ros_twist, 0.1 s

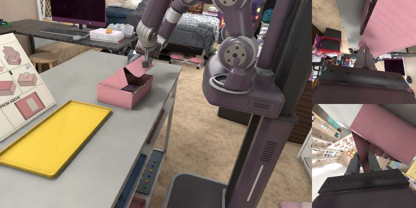R 492 -87 920, 34 86 -37, -75 0 -67, 29. L 399 -30 975, 14 -70 -70, 99 7 12, 5. Base. Camera 127 912 1283, 20 -86 -47, -96 -28 10

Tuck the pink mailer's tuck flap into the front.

right_twist: {linear: {x: -0.004, y: -0.027, z: -0.006}, angular: {x: 0.02, y: -0.02, z: -0.01}}
right_gripper: {position: 0.040}
left_twist: {linear: {x: -0.003, y: -0.001, z: 0.001}, angular: {x: 0.00, y: 0.00, z: 0.00}}
left_gripper: {position: 0.008}
cmd_vel: {linear: {x: 0.000, y: 0.000}, angular: {z: 0.00}}
